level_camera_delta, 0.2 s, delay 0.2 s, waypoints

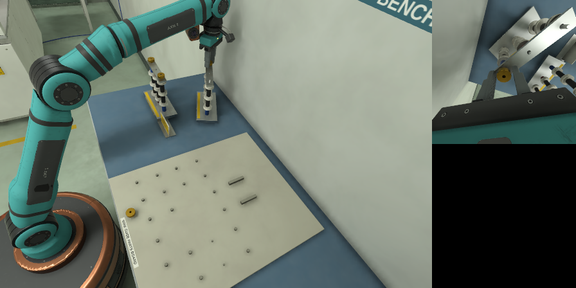R 23 503 882, 0 100 0, -44 0 -90, 34. Base. Camera 701, 7 75 65, 100 -10 0

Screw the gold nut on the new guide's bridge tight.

R499500500500452500466 B500500499
